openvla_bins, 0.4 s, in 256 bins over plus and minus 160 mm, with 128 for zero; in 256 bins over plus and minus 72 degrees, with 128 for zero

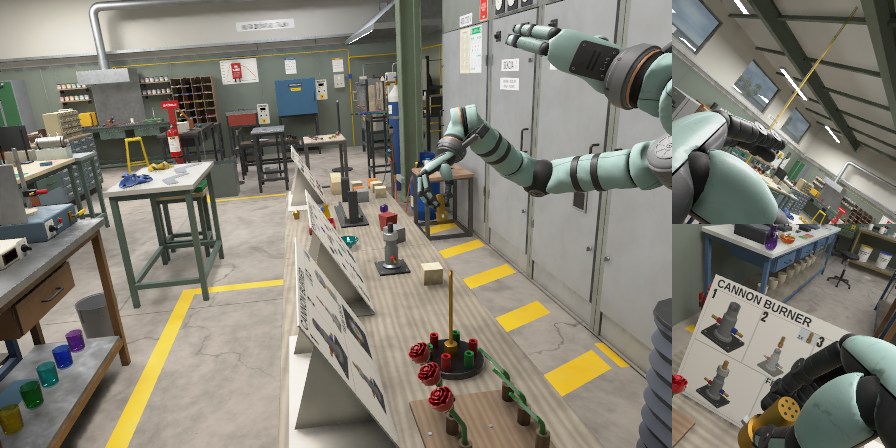R 219 -46 1004, 14 97 -21, -99 12 -12, 10, tips 12 26 104, 19 48 105, 4 50 105. L 274 -224 598, 9 -39 92, 97 26 1, 81, tips 13 10 103, 20 -89 104, 5 -89 105. Base. Camera 629, -8 -95 -30

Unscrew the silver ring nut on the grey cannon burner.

128 128 129 128 128 128 0 128 128 128 128 128 128 128 128 128 128 128 129 128 128 128 255 128 128 128 128 128 128 128 128 128 131 92 128
